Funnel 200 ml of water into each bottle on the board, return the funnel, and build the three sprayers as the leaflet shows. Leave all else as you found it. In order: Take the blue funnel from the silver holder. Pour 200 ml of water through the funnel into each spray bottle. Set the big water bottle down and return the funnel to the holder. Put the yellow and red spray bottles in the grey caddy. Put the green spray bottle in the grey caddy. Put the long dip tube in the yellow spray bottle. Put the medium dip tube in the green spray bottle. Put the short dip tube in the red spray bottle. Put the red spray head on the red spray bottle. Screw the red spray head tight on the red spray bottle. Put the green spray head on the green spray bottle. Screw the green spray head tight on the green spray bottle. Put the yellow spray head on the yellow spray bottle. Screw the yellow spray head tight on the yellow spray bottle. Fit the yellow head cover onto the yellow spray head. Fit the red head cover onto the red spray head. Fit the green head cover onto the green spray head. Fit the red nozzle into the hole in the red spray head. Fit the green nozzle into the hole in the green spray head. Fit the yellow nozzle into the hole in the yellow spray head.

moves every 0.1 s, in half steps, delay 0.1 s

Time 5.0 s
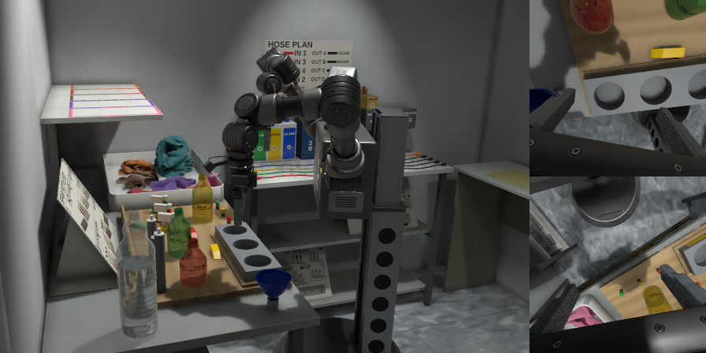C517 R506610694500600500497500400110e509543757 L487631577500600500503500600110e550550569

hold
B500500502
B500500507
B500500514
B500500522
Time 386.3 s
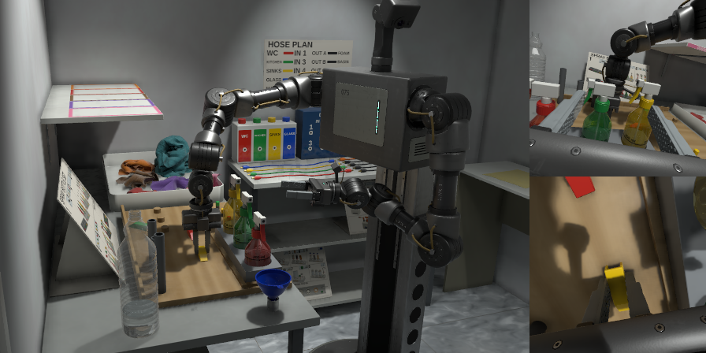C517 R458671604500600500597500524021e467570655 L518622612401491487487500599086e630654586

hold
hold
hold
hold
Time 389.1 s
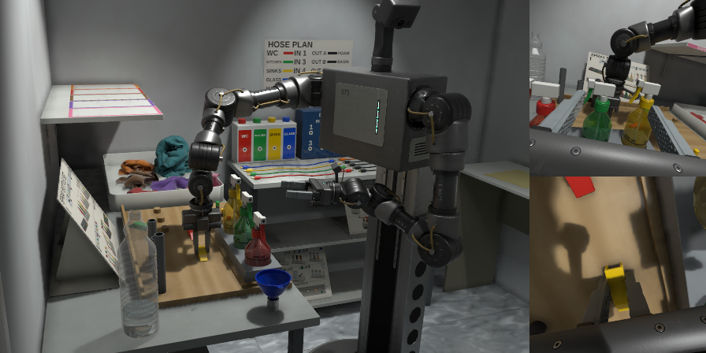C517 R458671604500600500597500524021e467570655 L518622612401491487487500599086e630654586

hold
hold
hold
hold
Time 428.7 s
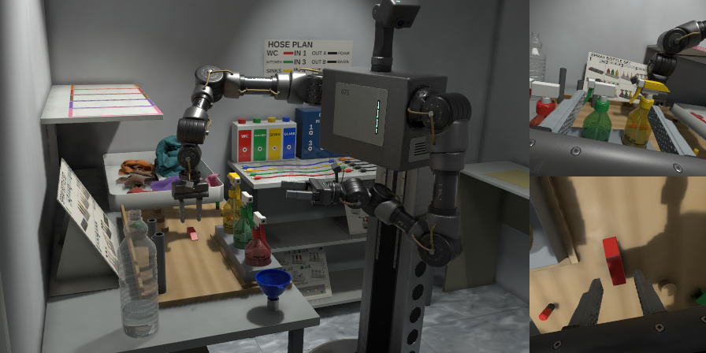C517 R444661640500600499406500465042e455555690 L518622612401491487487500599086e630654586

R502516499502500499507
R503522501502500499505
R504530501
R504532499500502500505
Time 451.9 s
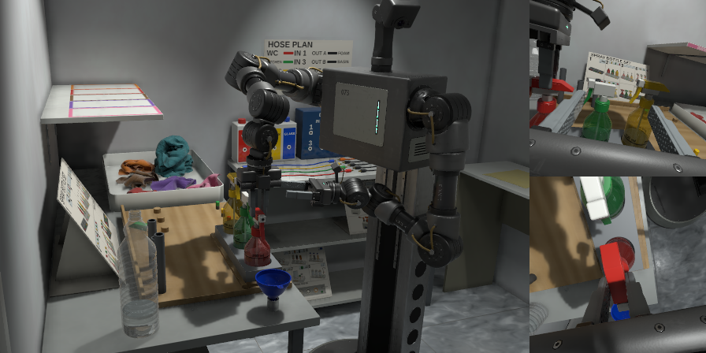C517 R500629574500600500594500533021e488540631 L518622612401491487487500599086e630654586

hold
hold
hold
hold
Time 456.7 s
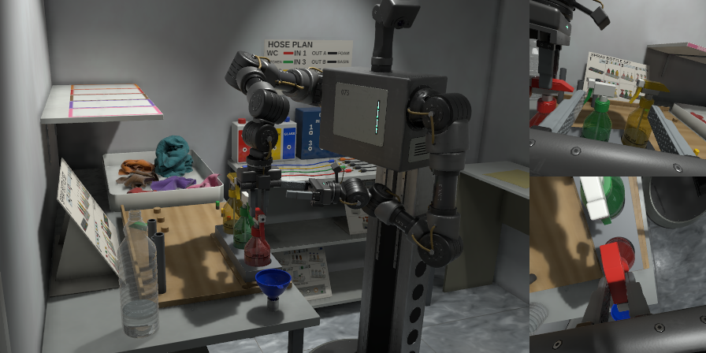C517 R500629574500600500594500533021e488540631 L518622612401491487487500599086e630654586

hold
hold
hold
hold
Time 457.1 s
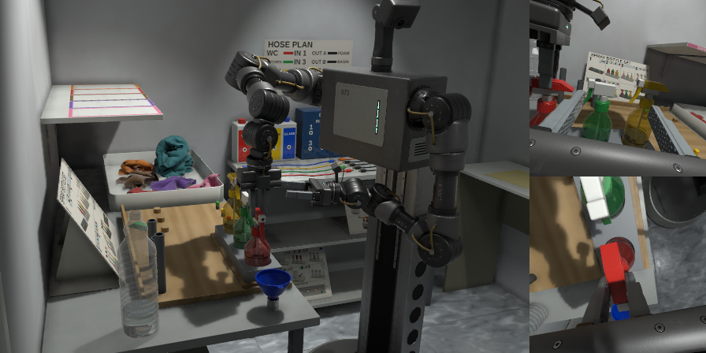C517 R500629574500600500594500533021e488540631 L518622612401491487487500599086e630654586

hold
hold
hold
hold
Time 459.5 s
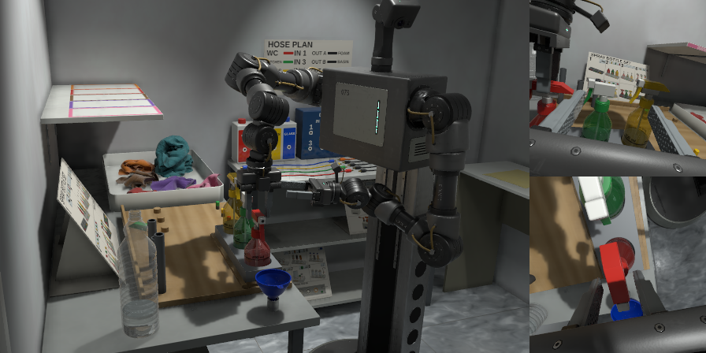C517 R500631574500600500594500533042e488541631 L518622612401491487487500599086e630654586

hold
hold
hold
hold
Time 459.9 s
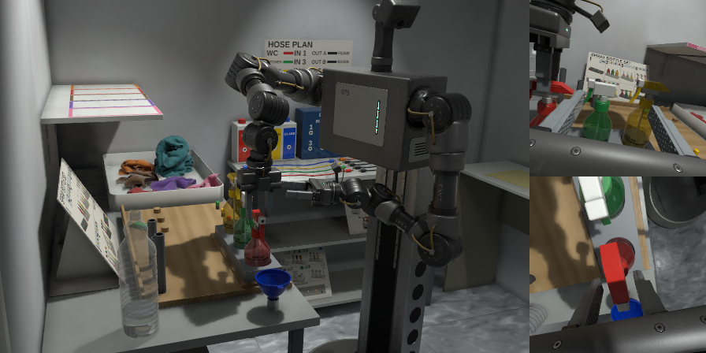C517 R500631574500600500594500533042e488540631 L518622612401491487487500599086e630654586

hold
hold
hold
hold
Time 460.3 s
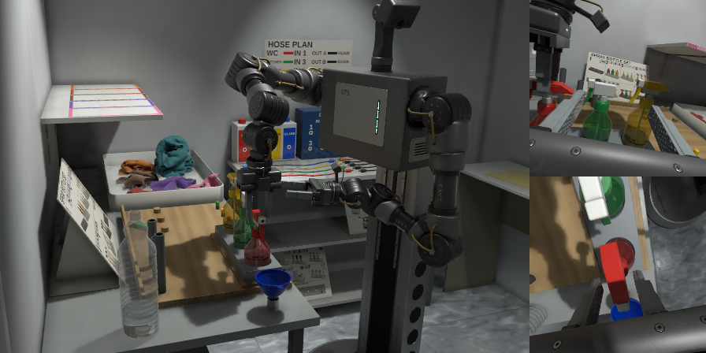C517 R500631574500600500594500533042e488540631 L518622612401491487487500599086e630654586

hold
hold
hold
hold
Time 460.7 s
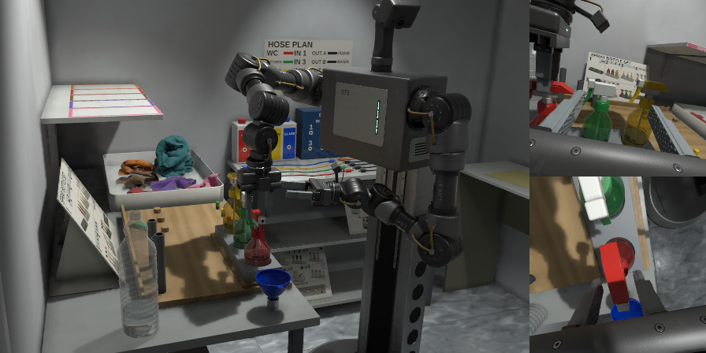C517 R500631574500600500594500533042e488540631 L518622612401491487487500599086e630654586

hold
R500496500
R500492500
R500484500
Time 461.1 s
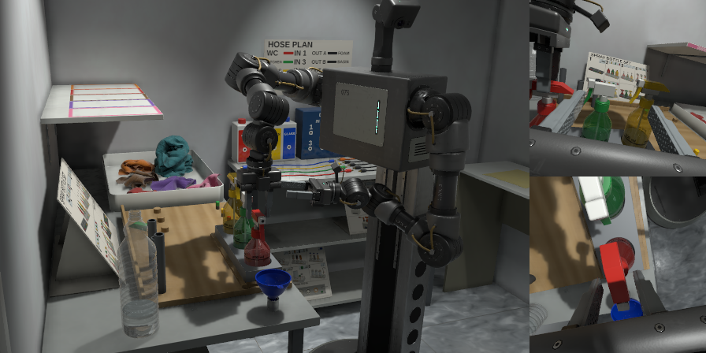C517 R500630574500600500594500533042e488540631 L518622612401491487487500599086e630654586

R500476500500500500503
R492470503
R485470505500498500497
R472470510503494501500
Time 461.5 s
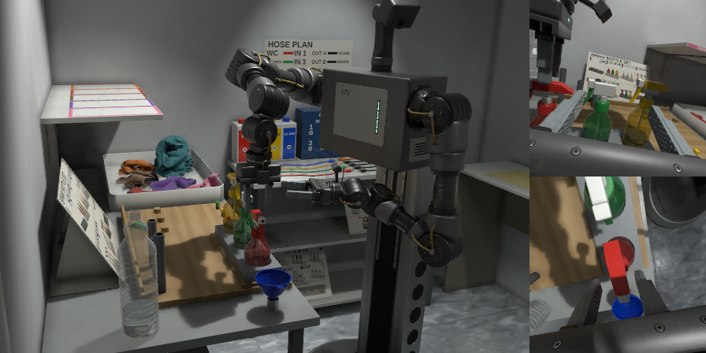C517 R499625575500600500594501533045e488538632 L518622612401491487487500599086e630654586

R460474514504492501493
R447480517505492502500
R433488520505490502500
R425496527505488502500
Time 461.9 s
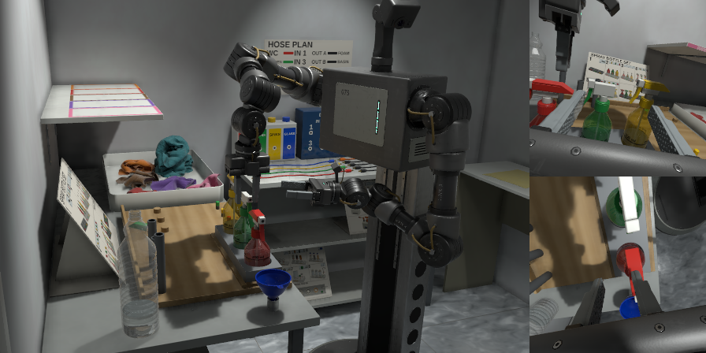C517 R490620577498600502592501538037e487534634 L518622612401491487487500599086e630654586

R423500534508486504497
R428504542508484506500e489488517
R434508547509484507500
R440514553509482507500
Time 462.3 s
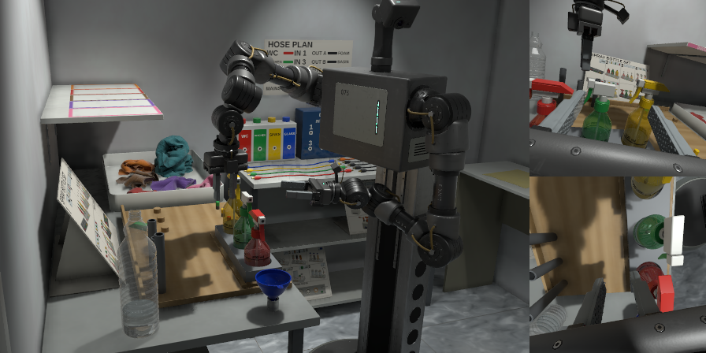C517 R475621585495600507588501548034e485532638 L518622612401491487487500599086e630654586

R442520559512482509500
R444524564512480511500
R448526563512480511500
R446528564512480511500
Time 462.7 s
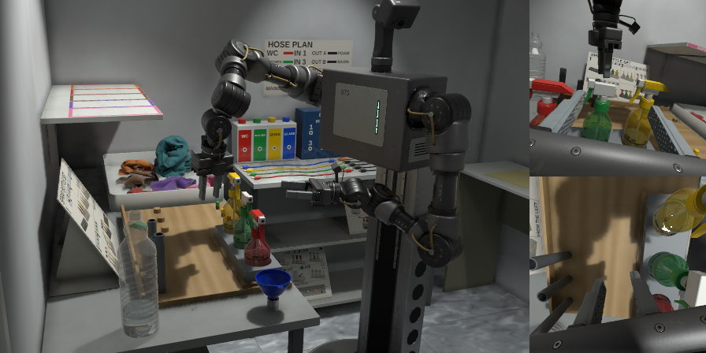C517 R463625596488598513581502559034e480532643 L518622612401491487487500599086e630654586

R446528564512480511500
R446526564510480511500e480500526
R449524565510480511500
R451522566512482509500
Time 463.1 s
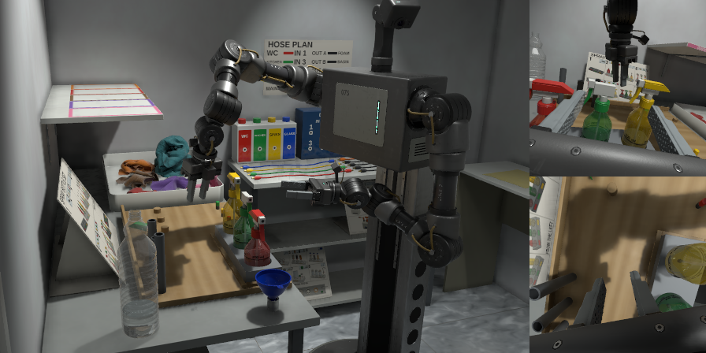C517 R452631609478596519571503570034e476533648 L518622612401491487487500599086e630654586

R451526566512482509500e470520536
R448528563510482509500e468524537
R446528557510482509500
R443526554507484508500
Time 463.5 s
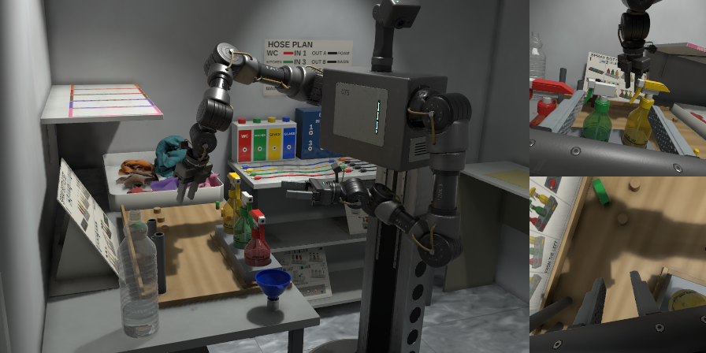C517 R442636622470593522561501579034e470536655 L518622612401491487487500599086e630654586

R440526553504486505500e469530545
R438528554504488505500e466538554
R438530552503490503500e467544556
R439530549501490504500e469546557
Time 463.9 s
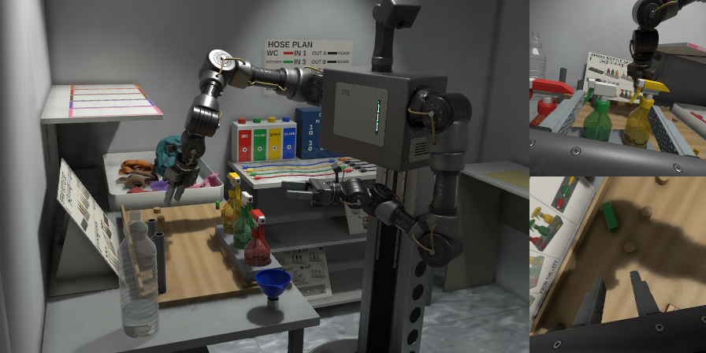C517 R428642634464591522553500585034e463543666 L518622612401491487487500599086e630654586

R441530548501490504500e473542556
R446532545501490504500e479544548
R446532540501492504500e484542544
R453538534501494502500e487548536
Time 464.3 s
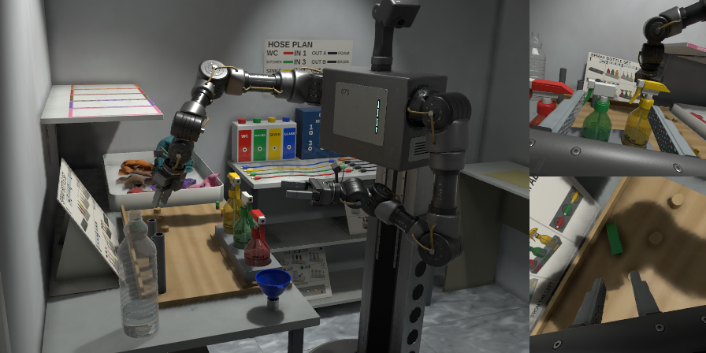C517 R417648642461590521548500588034e459550674 L518622612401491487487500599086e630654586

R457540528501494502503e490546527
R465542521
R471538514
R480532509499498503495e498536507
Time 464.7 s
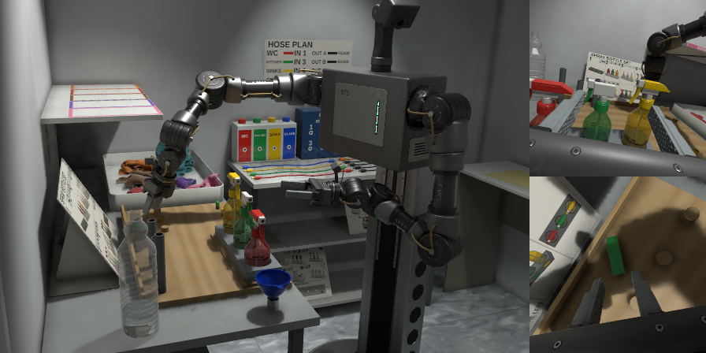C517 R409656648460589520545500589037e457559679 L518622612401491487487500599086e630654586

R487524507e498530507
R493518505500500500500e500522506
R494508502500500500505e501510502
R500506500500500500500e500508500
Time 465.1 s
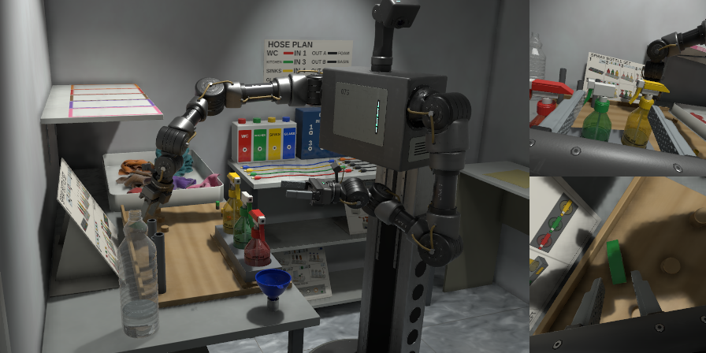C517 R406661649459589520544500590037e457565680 L518622612401491487487500599086e630654586

Re500498500
hold
hold
hold
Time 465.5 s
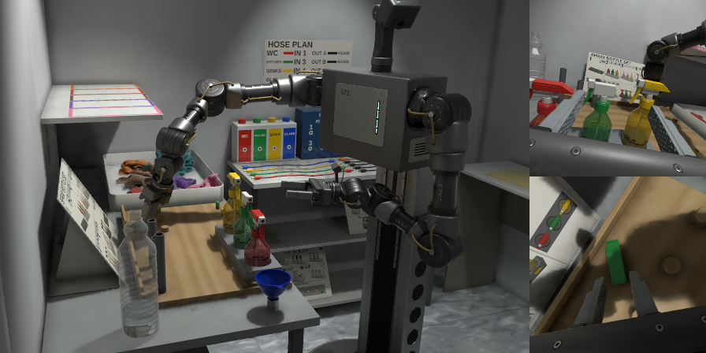C517 R406661649459589520544500590032e457565680 L518622612401491487487500599086e630654586

hold
hold
hold
hold
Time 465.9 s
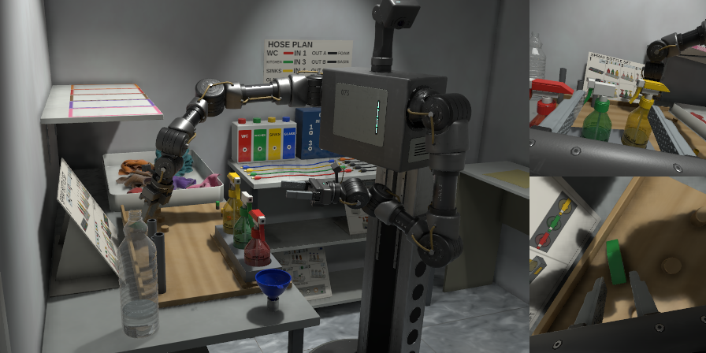C517 R406661649459589520544500590032e457565680 L518622612401491487487500599086e630654586

hold
hold
hold
hold
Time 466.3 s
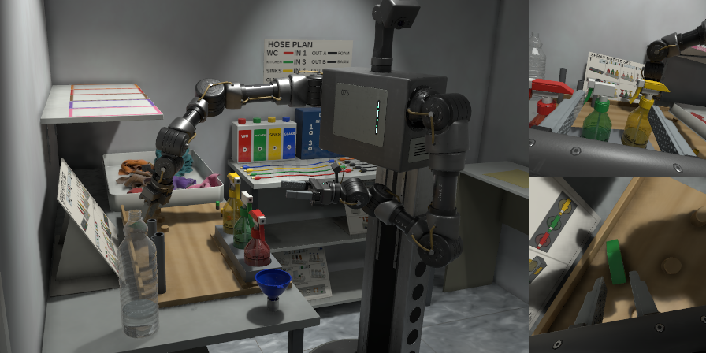C517 R406661649459589520544500590032e457565680 L518622612401491487487500599086e630654586

hold
hold
hold
hold
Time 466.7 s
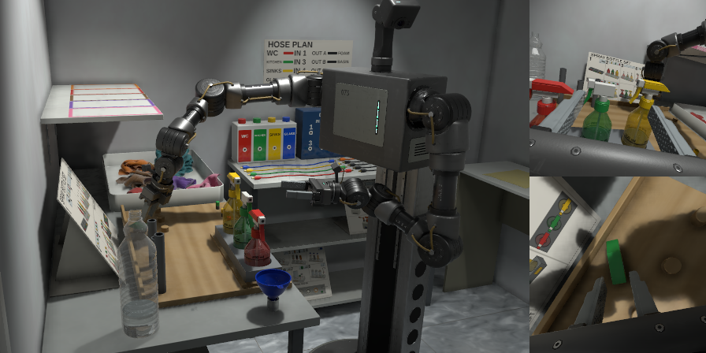C517 R406661649459589520544500590032e457565680 L518622612401491487487500599086e630654586

hold
hold
hold
hold
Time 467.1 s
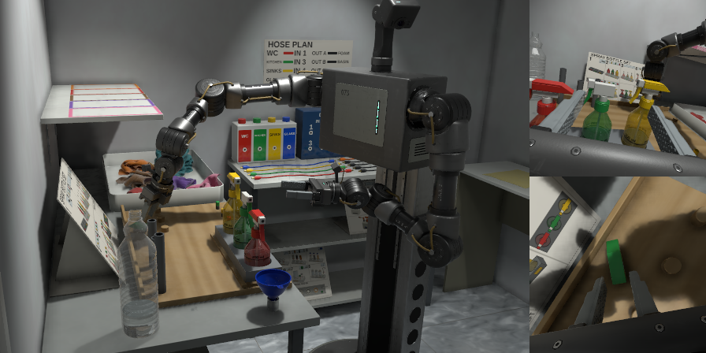C517 R406661649459589520544500590032e457565680 L518622612401491487487500599086e630654586

hold
hold
hold
hold
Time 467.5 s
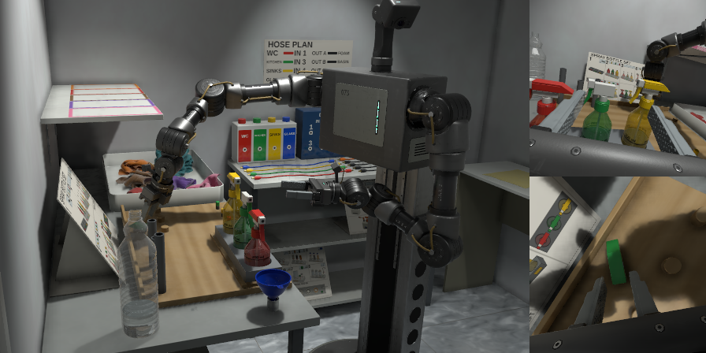C517 R406661649459589520544500590032e457565680 L518622612401491487487500599086e630654586

hold
hold
hold
hold
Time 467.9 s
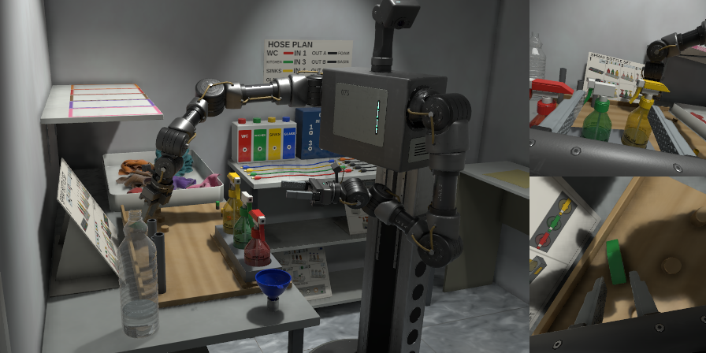C517 R406661649459589520544500590032e457565680 L518622612401491487487500599086e630654586

hold
hold
hold
hold
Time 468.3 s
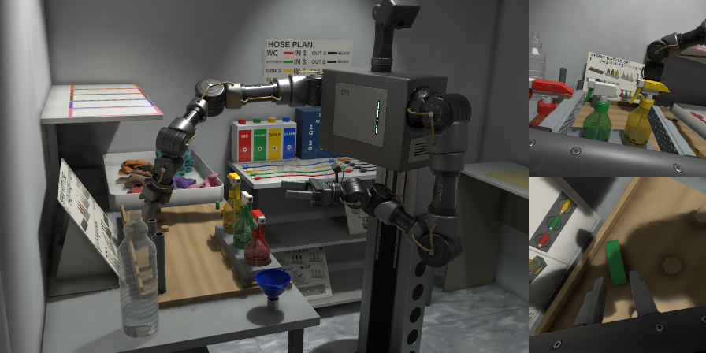C517 R406661649459589520544500590032e457565680 L518622612401491487487500599086e630654586

hold
R498502501
R499506503
R495510504
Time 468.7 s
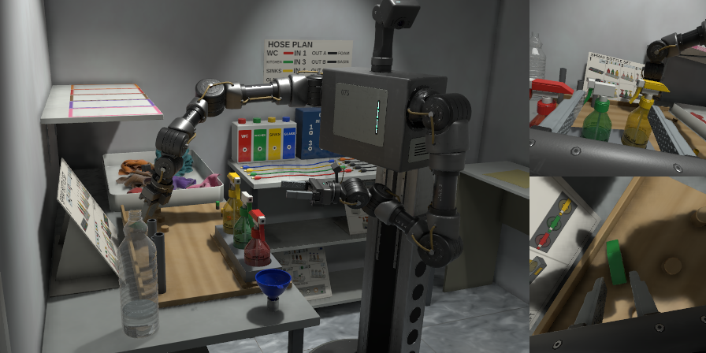C517 R406662649459589520544500590032e457566680 L518622612401491487487500599086e630654586

R493514505
R491518505
R491522505
R489524506
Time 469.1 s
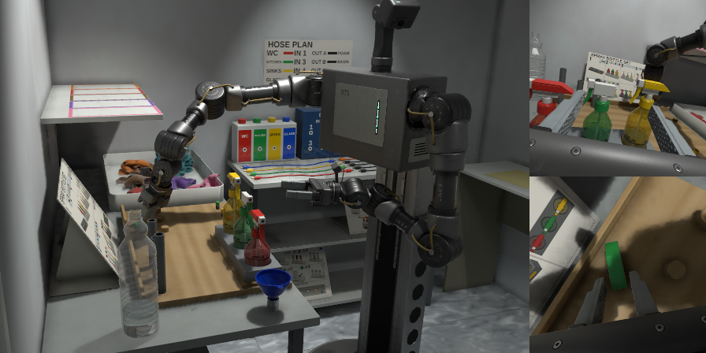C517 R405665650459589520544500590032e457568680 L518622612401491487487500599086e630654586

R489524506
R489522506
R491518503
R492512503
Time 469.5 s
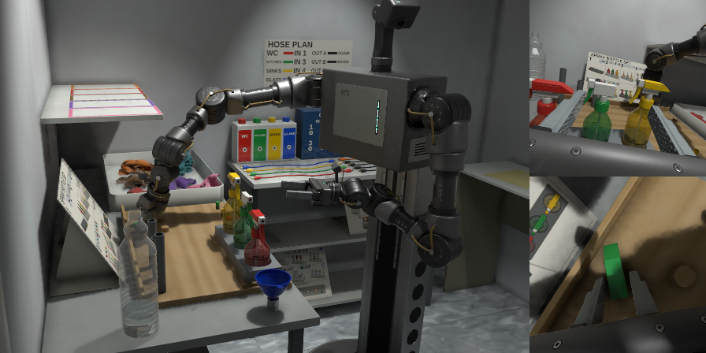C517 R402670651459589520544500590032e458572679 L518622612401491487487500599086e630654586

R496508501
hold
hold
hold
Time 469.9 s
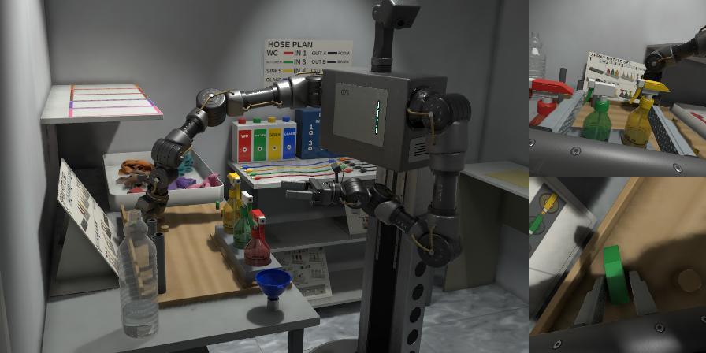C517 R402671651459589520544500590032e458573678 L518622612401491487487500599086e630654586

R500500500500500500468
hold
R502500499
hold
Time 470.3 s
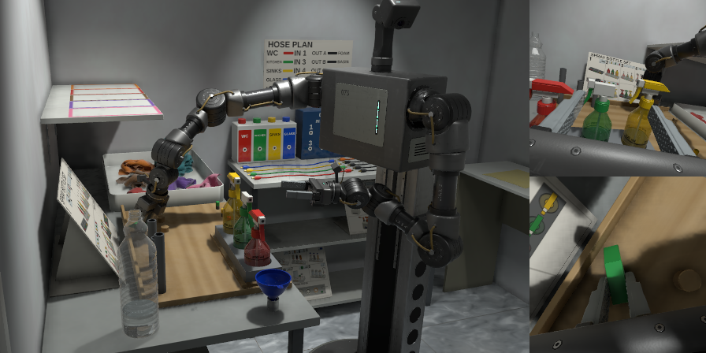C517 R402671651459589520544500590021e458573678 L518622612401491487487500599086e630654586

hold
hold
hold
hold
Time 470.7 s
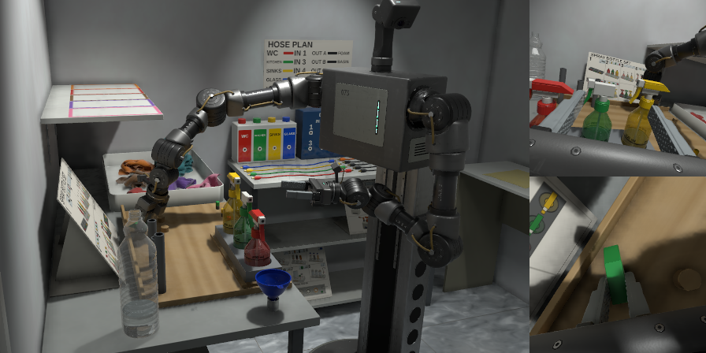C517 R402671651459589520544500590021e458573678 L518622612401491487487500599086e630654586

hold
hold
hold
hold
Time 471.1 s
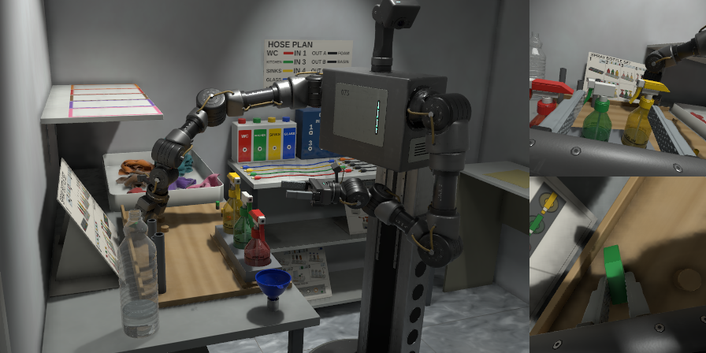C517 R402671651459589520544500590021e458573678 L518622612401491487487500599086e630654586

hold
hold
hold
hold
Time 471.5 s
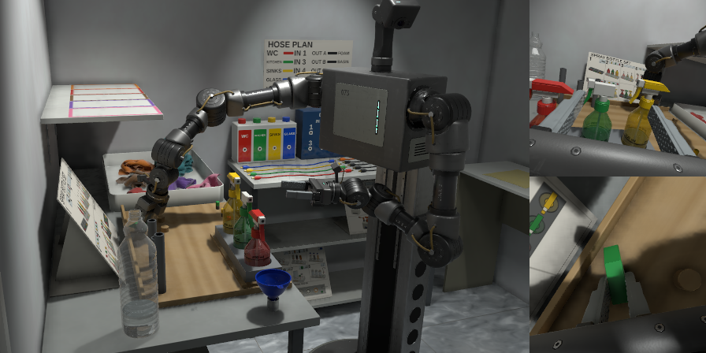C517 R402671651459589520544500590021e458573678 L518622612401491487487500599086e630654586

hold
hold
hold
hold
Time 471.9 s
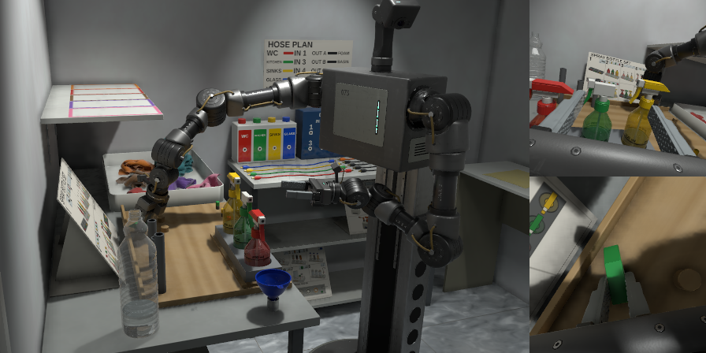C517 R402671651459589520544500590021e458573678 L518622612401491487487500599086e630654586

hold
hold
hold
hold
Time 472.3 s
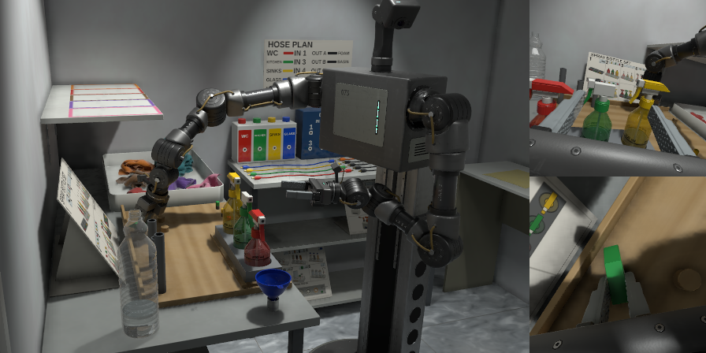C517 R402671651459589520544500590021e458573678 L518622612401491487487500599086e630654586

hold
hold
hold
hold
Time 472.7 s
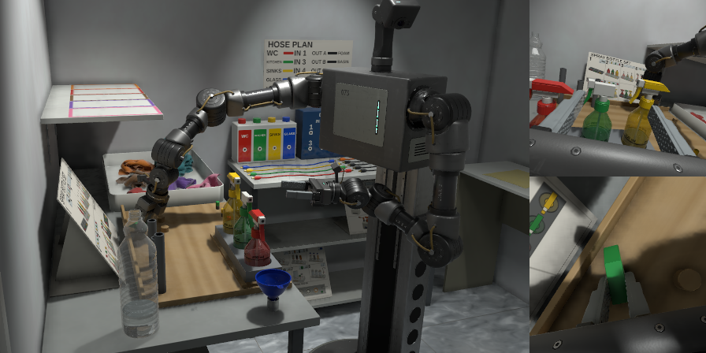C517 R402671651459589520544500590021e458573678 L518622612401491487487500599086e630654586

hold
hold
hold
hold
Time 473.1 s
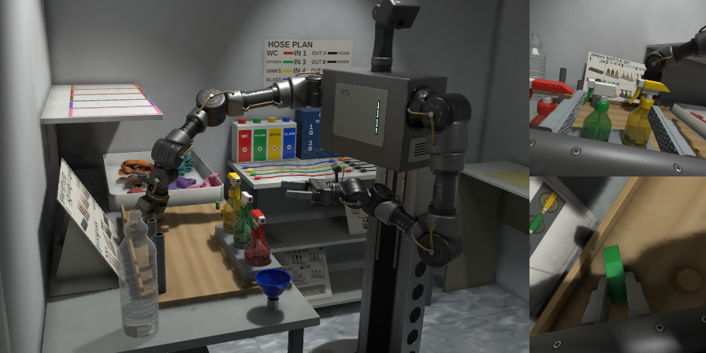C517 R402671651459589520544500590021e458573678 L518622612401491487487500599086e630654586

hold
R500496500
R502492499
R504486499
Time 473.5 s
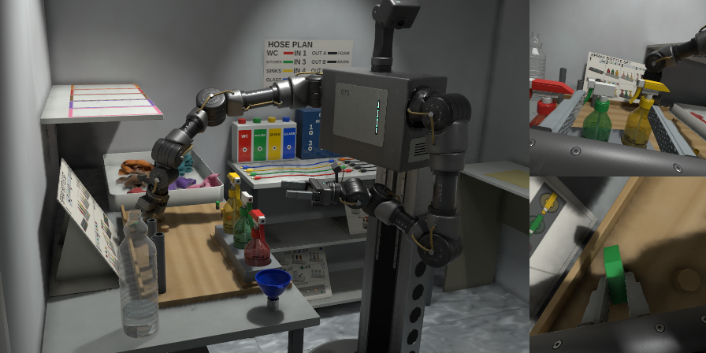C517 R402670651459589520544500590021e458573679 L518622612401491487487500599086e630654586

R506482498
R508474497
R511468494
R516464490500502500500
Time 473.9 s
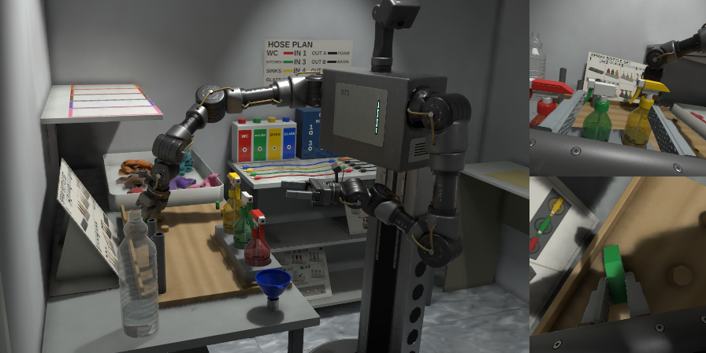C517 R403666651459589520544500590021e457570680 L518622612401491487487500599086e630654586

R524462485
R531460479500506500500
R536458475502508499500
R541458471502510499500
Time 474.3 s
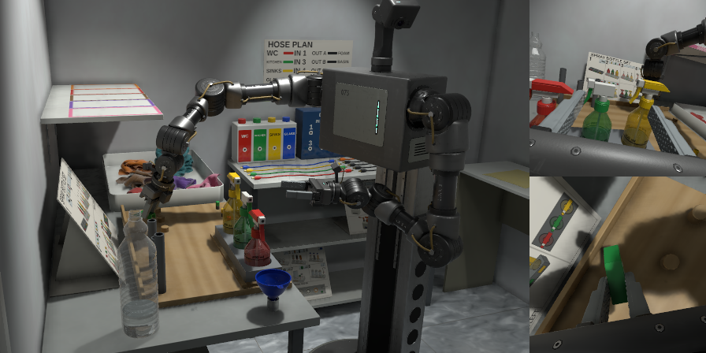C517 R408659647459589521547501588021e457565680 L518622612401491487487500599086e630654586

R548456468499510498500
R556456465499512498500e510464469
R559456462500514500500e515454452
R560458460502514499500e521448444
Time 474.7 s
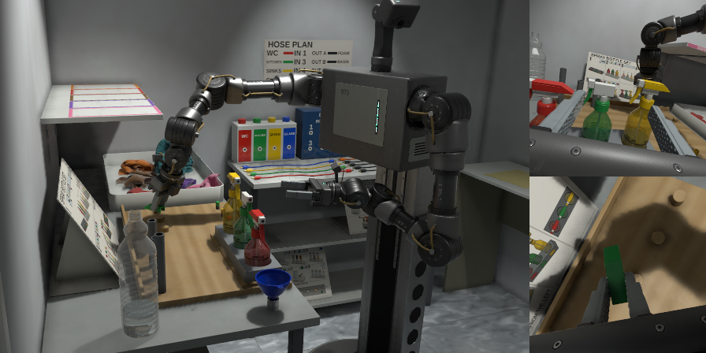C517 R418650641462589524553500585021e458559676 L518622612401491487487500599086e630654586

R560458460502514499500e524446443
R558454460501514497500e529440443
R557456463500514500500e531444444
R557456463500516500500e536444445
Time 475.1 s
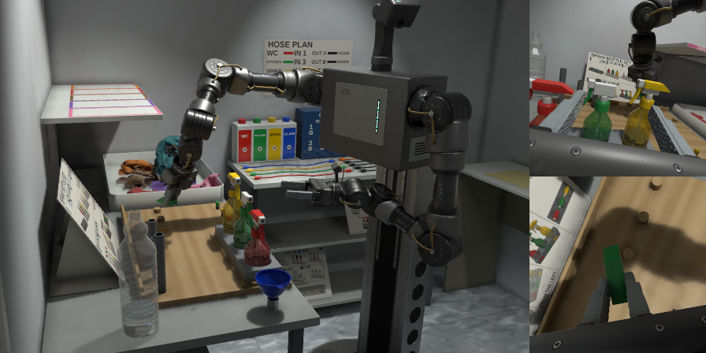C517 R432640632464589528562500578021e464545662 L518622612401491487487500599086e630654586

R554456462502516499500e540448446
R554458460501516497500e543456447
R555460457501516497500e543460449
R556462455500518500500e543468449
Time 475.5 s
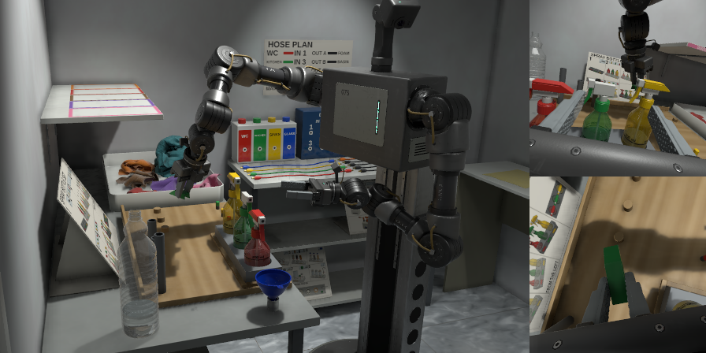C517 R441632625468589532570500572021e470538654 L518622612401491487487500599086e630654586

R557464452500520500500e549474447
R559468450500522500500e552480443
R556468448500524500500e558482441
R558470448500526500500e560486443
